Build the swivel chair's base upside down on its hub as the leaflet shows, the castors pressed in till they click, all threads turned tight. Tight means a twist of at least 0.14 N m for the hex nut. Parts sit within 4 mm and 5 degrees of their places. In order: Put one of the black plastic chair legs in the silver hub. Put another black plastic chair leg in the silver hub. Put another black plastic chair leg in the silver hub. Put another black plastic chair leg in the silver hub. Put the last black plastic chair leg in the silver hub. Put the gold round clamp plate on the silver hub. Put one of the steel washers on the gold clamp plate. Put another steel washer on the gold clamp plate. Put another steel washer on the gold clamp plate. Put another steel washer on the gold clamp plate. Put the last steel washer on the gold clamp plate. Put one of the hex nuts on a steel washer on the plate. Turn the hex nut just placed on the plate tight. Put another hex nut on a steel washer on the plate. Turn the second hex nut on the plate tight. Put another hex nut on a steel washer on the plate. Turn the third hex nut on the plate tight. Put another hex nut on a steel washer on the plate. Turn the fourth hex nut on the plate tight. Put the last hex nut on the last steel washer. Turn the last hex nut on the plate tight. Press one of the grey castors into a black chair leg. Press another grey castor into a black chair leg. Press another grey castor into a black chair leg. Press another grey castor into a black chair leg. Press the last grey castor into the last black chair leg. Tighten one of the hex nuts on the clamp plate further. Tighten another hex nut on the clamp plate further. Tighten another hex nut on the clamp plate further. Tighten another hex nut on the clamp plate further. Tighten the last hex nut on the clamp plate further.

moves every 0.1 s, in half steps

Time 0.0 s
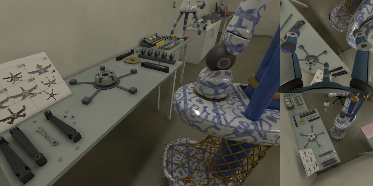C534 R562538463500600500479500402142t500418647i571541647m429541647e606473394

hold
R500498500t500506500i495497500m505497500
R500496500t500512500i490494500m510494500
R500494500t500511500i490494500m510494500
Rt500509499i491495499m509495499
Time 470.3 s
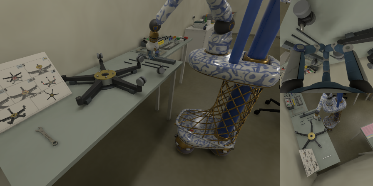C534 R516593504492595531403485522001t500488638i505500634m493504637e577477468

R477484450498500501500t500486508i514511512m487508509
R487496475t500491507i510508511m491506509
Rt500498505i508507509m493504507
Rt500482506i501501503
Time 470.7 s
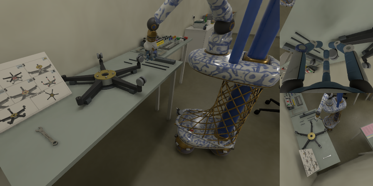C534 R513591497492595530404485522019t500481646i514508646m485509646e578478465

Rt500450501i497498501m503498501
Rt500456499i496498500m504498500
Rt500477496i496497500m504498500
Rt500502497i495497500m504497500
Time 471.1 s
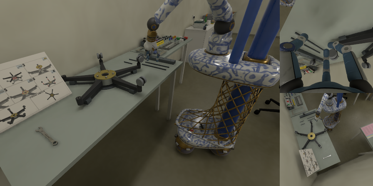C534 R513591497492595530404485522043t500437648i511506647m488507647e578478465

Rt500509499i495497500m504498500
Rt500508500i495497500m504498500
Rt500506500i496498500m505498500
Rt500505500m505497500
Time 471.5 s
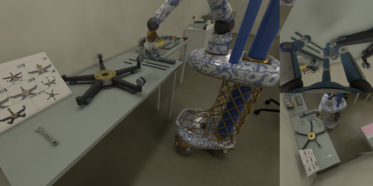C534 R513591497492595530404485522031t500446647i506503647m491505647e578478465

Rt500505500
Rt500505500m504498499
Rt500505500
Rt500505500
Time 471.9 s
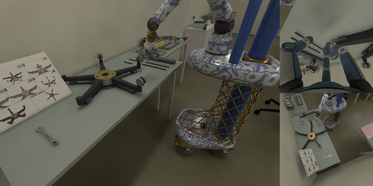C534 R513591497492595530404485522025t500453647i507502648m493503648e578478465

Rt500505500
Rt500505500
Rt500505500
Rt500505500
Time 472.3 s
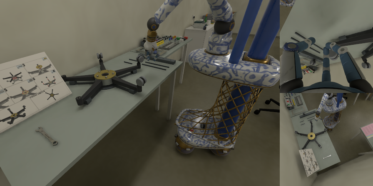C534 R513591497492595530404485522021t500458647i507502648m493503648e578478465

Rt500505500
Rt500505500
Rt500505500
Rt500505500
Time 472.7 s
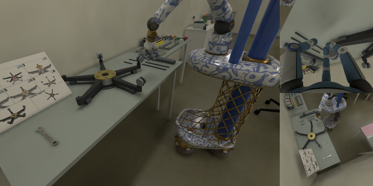C534 R513591497492595530404485522017t500465647i507502648m493503648e578478465

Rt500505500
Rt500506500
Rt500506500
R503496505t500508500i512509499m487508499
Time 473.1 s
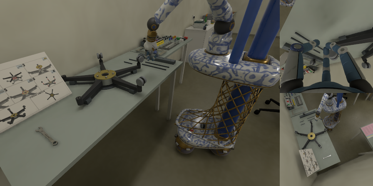C534 R513591497492595530404485522012t500472647i507502648m493503648e578478465

R508488519496500498500t500501500i517512499m483510499
R518484539492500499500t500493500i521513499m479512499
R531482564486500498500t500485500i520511500m481511500
R539484583484500494500t500486500i515508500m485509500
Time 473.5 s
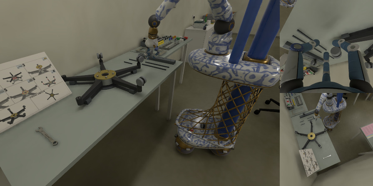C534 R516588505493597525403487522046t500468647i526515647m474515647e580473473

R544486594481500494500
R548488599481500494500
R550488602481502494500
R547492597482502496500
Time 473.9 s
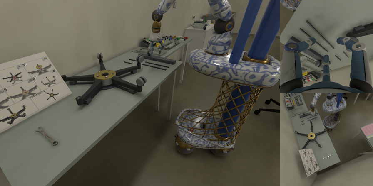C534 R525586522497599513403494523065t500459647i535520647m465520647e583469491

R540496587483500497500
R531500568488500496500
R522504548490500497500
R512508528493500497500
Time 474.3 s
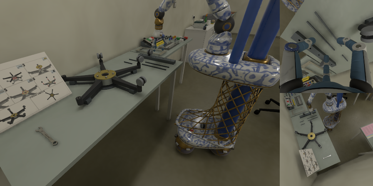C534 R533586538499600502403499524066t500459647i535520647m465521647e584469503

R508506514
R502502503
hold
hold
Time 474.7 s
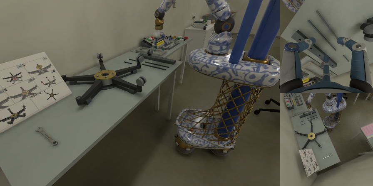C534 R534586541500600500403500524066t500459647i535520647m465521647e583469504

E504500
E521503
E548508
E581513
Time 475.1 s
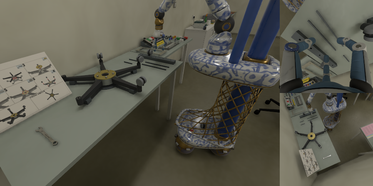C534 R534586541500600500403500524066t500459647i535520647m465521647e583469504

E612518
E637522
E654525
E660525
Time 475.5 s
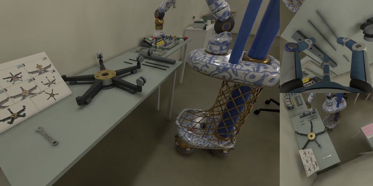C534 R534586541500600500403500524066t500459647i535520647m465521647e583469504

E656525
E642522
E618519
E587514
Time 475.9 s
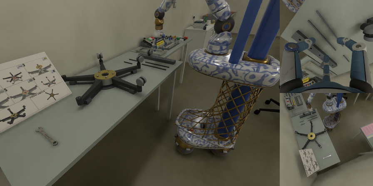C534 R534586541500600500403500524066t500459647i535520647m465521647e583469504

E552509
hold
hold
hold
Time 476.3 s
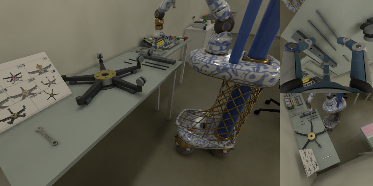C534 R534586541500600500403500524066t500459647i535520647m465521647e583469504

hold
hold
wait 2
B495500500
B486500500
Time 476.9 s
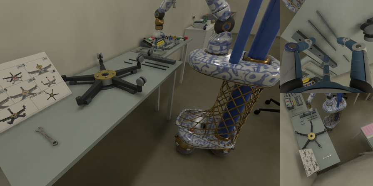C534 R534587540500600500403500524066t500459647i535520647m465521647e584469504

B474499500
B464499500
B455499500
B448499500
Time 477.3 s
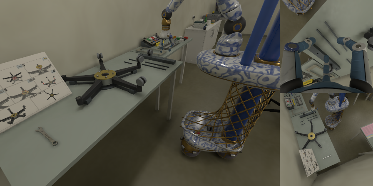C534 R548587531500600500403500524066t500459647i535520647m465521647e595469496

B441498500
B435498499
B432498499
B430498500
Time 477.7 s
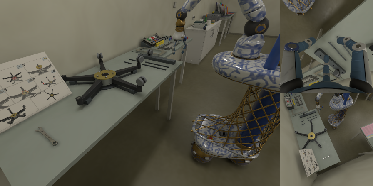C534 R571586516500600500403500524066t500459647i535520647m465521647e617469482

B430498500
B432498500
B435498499
B439498500
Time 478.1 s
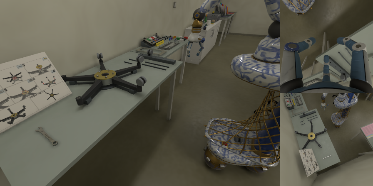C534 R595586501500600500403500525066t500459647i535520647m465521647e641469466

B446499500
B454499500
B463499499
B473499500
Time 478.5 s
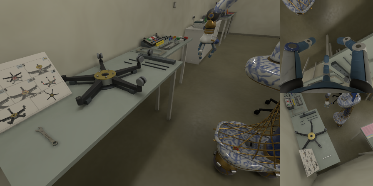C534 R609586491500600500403500525066t500459647i535520647m465521647e658469455

B483500500
hold
hold
hold
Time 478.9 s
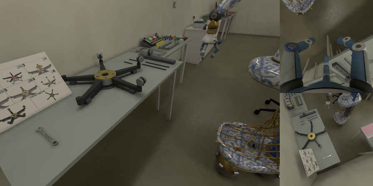C534 R612586489500600500403500525066t500459647i535520647m465521647e662469452

hold
hold
hold
R500500500500508500500
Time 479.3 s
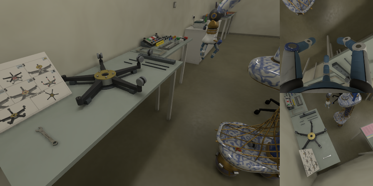C534 R612586489500600500403500525066t500459647i535520647m465521647e661469452

R500500500500544500500
R500500500500582500500
R500498500500602500500
R500498500500608500500
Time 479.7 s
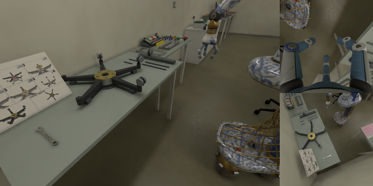C534 R612586489500600500433500575066t500459647i535520647m465521647e660470449

R500500500500608500500
R500500500500608500500
R500500500500608500500e484510468
R501500501500608500500
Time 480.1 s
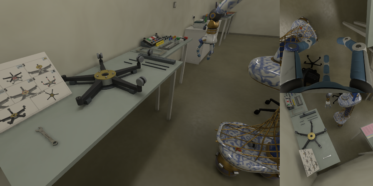C534 R612586489500600500506500600066t500459647i535520647m465521647e656472443

R500500500500608500500
R500498500501608501500
R501500499501606501500
R500500500500600500500e481518468
